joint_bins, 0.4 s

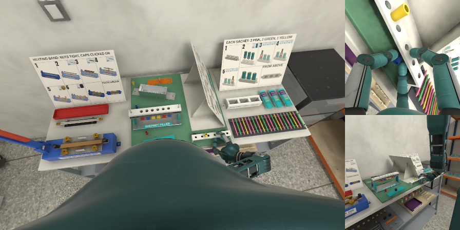R joints 76 19 57 36 -110 -44, 347 -285 32, 86 16 -48, 40 -80 44, 24, tips 0 -19 153, 21 12 154, -16 9 152. Torso joints 747. Base. Head -7 62. Camera 92 -7 823, 47 -6 -88, -12 -99 0

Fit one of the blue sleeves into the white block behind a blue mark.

127 128 125 128 131 127 16 128 128 128 122 124 125 128 128 128 128 128 128 128 128 128
